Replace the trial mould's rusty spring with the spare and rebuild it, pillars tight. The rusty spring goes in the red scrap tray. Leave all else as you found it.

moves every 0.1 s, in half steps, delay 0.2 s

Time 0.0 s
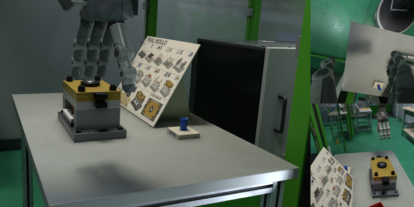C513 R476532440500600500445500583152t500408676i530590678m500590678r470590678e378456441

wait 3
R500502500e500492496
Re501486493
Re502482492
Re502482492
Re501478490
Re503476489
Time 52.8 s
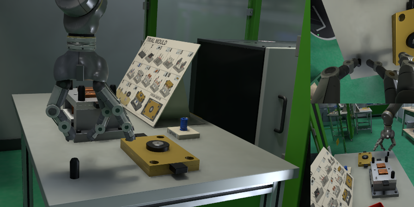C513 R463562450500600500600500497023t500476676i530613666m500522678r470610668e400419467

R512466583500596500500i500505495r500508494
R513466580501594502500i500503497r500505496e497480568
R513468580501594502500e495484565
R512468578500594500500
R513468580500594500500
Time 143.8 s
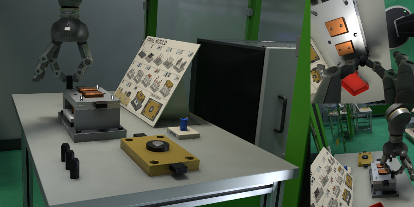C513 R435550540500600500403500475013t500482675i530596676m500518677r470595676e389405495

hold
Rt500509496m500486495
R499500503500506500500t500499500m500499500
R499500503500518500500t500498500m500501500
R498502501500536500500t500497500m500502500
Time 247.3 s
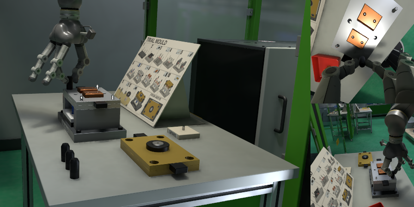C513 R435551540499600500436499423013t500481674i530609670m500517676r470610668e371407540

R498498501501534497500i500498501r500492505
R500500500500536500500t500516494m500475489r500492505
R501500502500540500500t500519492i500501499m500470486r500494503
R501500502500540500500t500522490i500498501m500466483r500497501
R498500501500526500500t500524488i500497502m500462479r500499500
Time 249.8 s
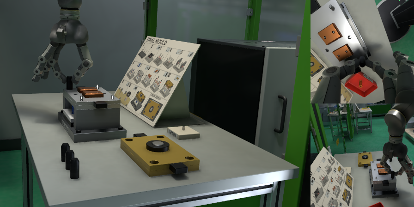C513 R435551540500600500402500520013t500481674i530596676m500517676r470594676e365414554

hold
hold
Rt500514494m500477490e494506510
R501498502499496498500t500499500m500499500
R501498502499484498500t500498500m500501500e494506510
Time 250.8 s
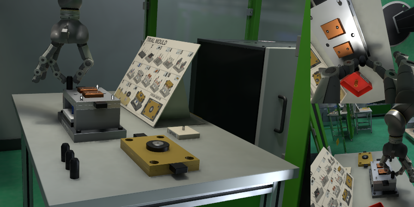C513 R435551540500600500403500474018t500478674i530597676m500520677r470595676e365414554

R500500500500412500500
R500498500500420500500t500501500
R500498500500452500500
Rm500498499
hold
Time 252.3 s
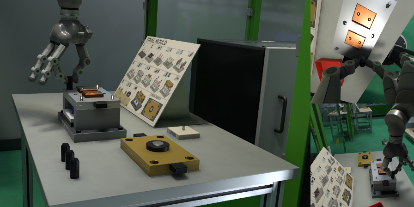C513 R435551540500600500424500435013t500481674i530606671m500517677r470606670e368410547

R500500500500540500500
R500500500500526500500
hold
hold
R500500500500512500500
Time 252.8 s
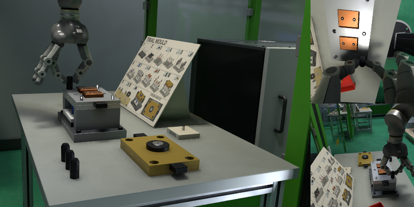C513 R435551540500600500410500457013t500481674i530598676m500517677r470598675e366412551

R500500500500526500500
R500500500502530499500
R500500500502530499500
R501500502500530500500
R501500502500528500500
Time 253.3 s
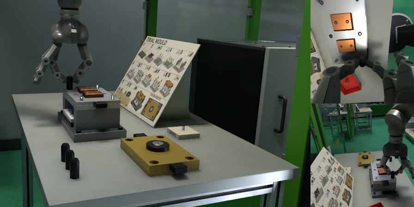C513 R435551540500600501402500480013t500481674i530598676m500517677r470598675e365413554

R501500502500516500500
hold
hold
R500500500500514500500
R500500500500526500500
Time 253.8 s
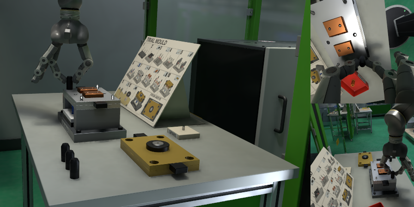C513 R435551540500600500401500490013t500481674i530598676m500517677r470598675e364415556

R501500502499530498500
R501500502499530498500
R500500500500530500500
R501500502502528499500
R501500502502518499500
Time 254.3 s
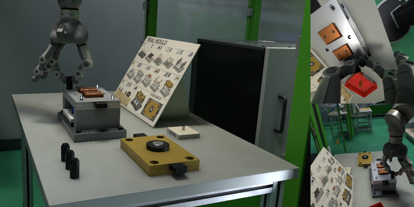C513 R435551540500600500402500520013t500481674i530598676m500517677r470598675e363418560

R501500502500506500500
hold
hold
Rt500514494m500477490
R501500502500496500500t500501500m500499500
R501500502500484500500t500499500m500501500e505488484
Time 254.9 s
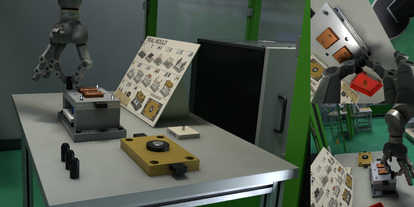C513 R435551540500600500403500525013t500481674i530598676m500517677r470598675e362419562

R500500500500466500500t500499500
R500500500500442500500
R500500500500422500500
R500500500502414499500
R500500500502412499500
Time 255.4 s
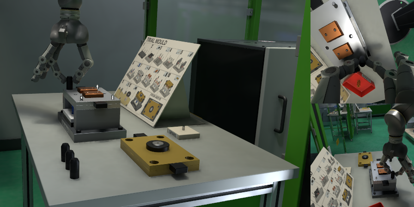C513 R435551540500600500402500482018t500479675i530598676m500520677r470598675e365414554

R500498500500412500500t500501499
R500498500500420500500m500498499
R500500500500452500500
R500500500500484500500
Rm500498499
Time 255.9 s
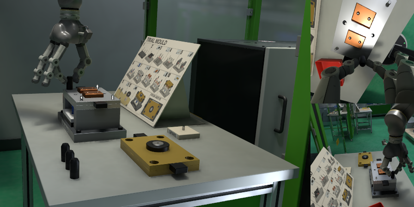C513 R435551540500600500437500423018t500479674i530598676m500520677r470598675e369409545

hold
Rt500501500i500526482m500494499r500526482
Rt500512496i500521486m500478491r500521486
Rt500523490i500509494m500463481r500509494
R502500499500502500500t500527487i500493505m500459476r500493505
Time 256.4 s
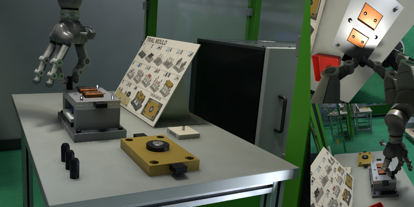C513 R435551540500600500439500421017t500479674i530610668m500519677r470611668e369409545

R502500499500504500500t500527487i500492505m500459476
R500498500500516500500i500492505m500459476r500492505
R500498500500530500500i500492505r500492505
R500498500500536500500i500492505r500493504
R500498500500538500500i500492505r500493504
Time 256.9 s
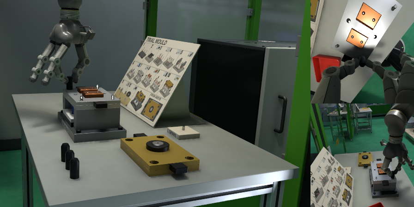C513 R435551540500600500432500427013t500481674i530607670m500517676r470607670e368409546

R500498500500540500500
R500498500500540500500r500495502
R500498500500526500500
Rr500497501
Rr500497501
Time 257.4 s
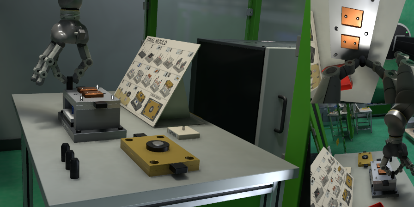C513 R435551540499600500410500456013t500481674i530598675m500517676r470597675e366412551

hold
hold
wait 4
R500498500502516499500
R500498500502528499500
R500498500500530500500
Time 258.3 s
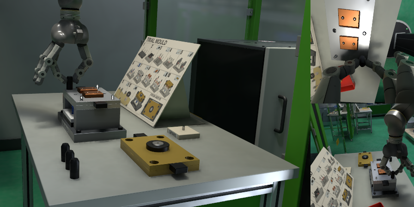C513 R435551540500600501407500462013t500481674i530598675m500517676r470595676e366412551

R500498500500528500500
R500498500500520500500
hold
hold
Rt500520491m500467484
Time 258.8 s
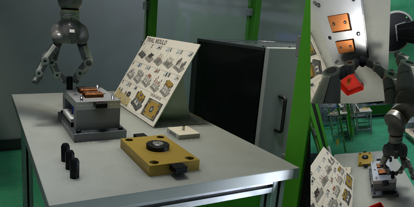C513 R435551540500600500403500477013t500481674i530598675m500517676r470595676e365414554

Rt500507498m500488496
Rt500499500m500501500
Rt500498500m500501500
hold
R499496498500500500500
R499482498
R500468496m500499499
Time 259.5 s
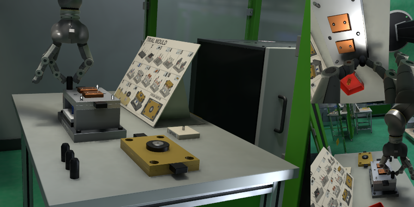C513 R435551540500600500403500478018t500478674i530598675m500520677r470595676e365413554

R503466477500488500500t500501499
R511476457500470500500t500499500i500510494m500501500r500511494
R515494437500444500500t500497501i500515491m500503501r500520489
R515510425500422500500i500516490m500504502r500520488
R514516423500412500500t500497501i500514490m500503501r500515490
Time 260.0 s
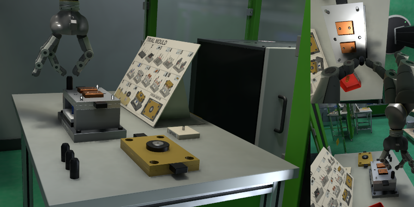C513 R436544533500600501408500462017t500479674i530603673m500519676r470600673e366408545

R514518426500412500500t500498501i500511491r500511491
R512518427500412500500t500498501i500509492r500509493
R513516429500412500500i500506495
R515516428500412500500
R515516428499412498500
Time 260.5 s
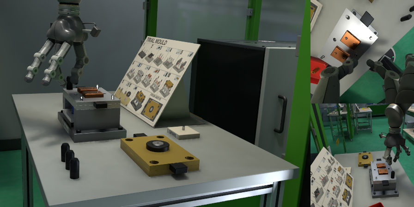C513 R440549510499600500475500403024t500475675i530623658m500523678r470624657e379405528

R513518429500412500500
R513516429500412500500
R513518429500412500500
R514518426500412500500
R514518426500410500500
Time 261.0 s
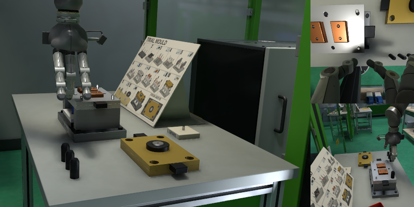C513 R444554492499600500550500413025t500475676i530625657m500523678r470625657e389406512

R515516425501408497500
R514518423501408497500
R514520422500406500500
R514524426500408500500
R512530431500414500500
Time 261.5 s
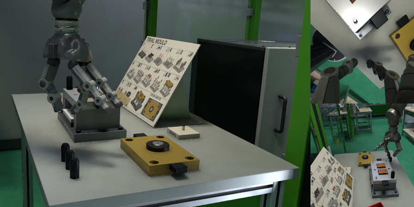C513 R448559472500600500599500484025t500475676i530625657m500523678r470625657e396410493

R509530449499436498500
R506526474499466498500
R502516492499488498500
hold
R498500501500500500500
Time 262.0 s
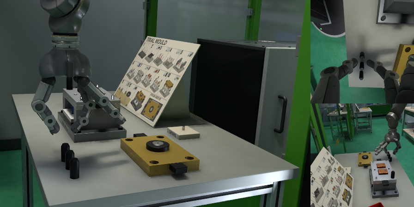C513 R451566458500600500591500542025t500475676i530624657m500523678r470624657e400415481

hold
hold
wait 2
R500502500
hold
hold
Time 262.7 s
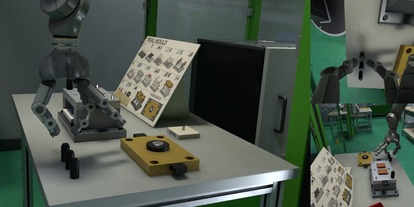C513 R451567458500600500591500542025t500475676i530624657m500523678r470624657e401415481

hold
R498516501
R498530501
R500536500
R500534500
R500530500
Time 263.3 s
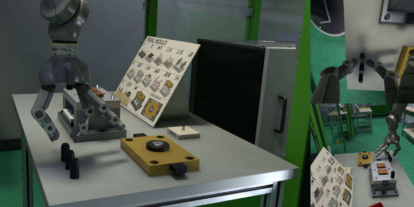C513 R451572458500600500591500542025t500475676i530624657m500523678r470624657e404419479

R500522500
R500512500
hold
hold
hold
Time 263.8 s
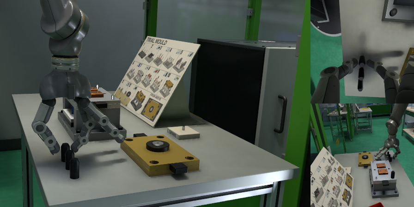C513 R451577458500600500591500542025t500475676i530624657m500523678r470624657e407422478

hold
Rt500504500m500496500
hold
Rt500504500m500496500
Rt500504500m500496500
Rt500499500m500499500
R500498500t500506498i500498501m500490496r500497503
R500484500t500513495i500495504m500479491r500493506
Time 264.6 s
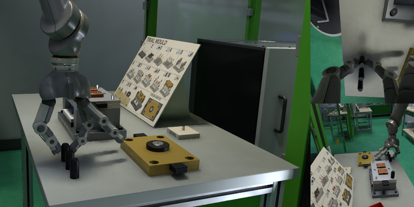C513 R450577458500600500591500542017t500479676i530624657m500519678r470624657e407422478

R500468500t500519492i500493506m500473487r500493506
R500448504500496500500i500492506r500492506
R500434509500486500500i500492506m500474488r500492506
R502430515500456500500i500492506r500492506
R501434522500424500500i500492505r500492505
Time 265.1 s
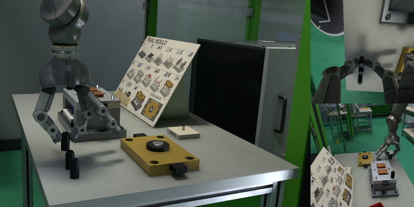C513 R451565460501600500586500551014t500480675i530614666m500517677r470613666e400415480

R500438530501404502500i500492505r500492505
R500442541499394503500i500492505r500493504
R500450550500390500500i500492505r500493504
R502458556500388500500i500492504r500494503
R503464558500388500500
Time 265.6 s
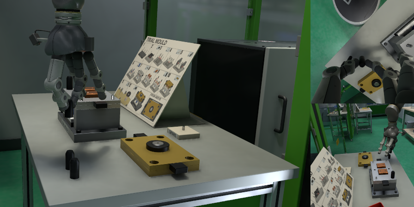C513 R451550469501600500517500598013t500480675i530603673m500517677r470603672e387406480

R503468563501388502500r500496502
R500474566501388502500i500497501r500496502
R500476566500390500500
R501480568500390500500
R502484570500394500500
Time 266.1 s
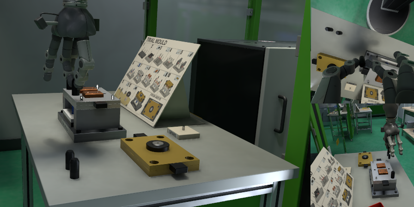C513 R451542486500600500421500561013t500480675i530596676m500517677r470597676e381403481

R502498565501414502500e509508483
R501512559501438502500e522518465
R502526536502468499500e527522462
R500532516502490499500e526522469
R498522505
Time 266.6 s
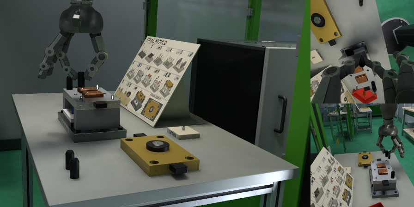C513 R451543502500600500400500495013t500480675i530595676m500517677r470596676e384406476

hold
hold
hold
hold
R500508500
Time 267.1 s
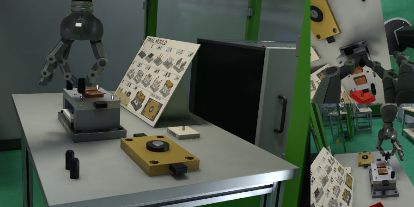C513 R451546503500600500400500494013t500480675i530595676m500517677r470596676e387407474

R499518498
R499520498
R500518500500502500500
R498510501500516500500
R498502501500534500500
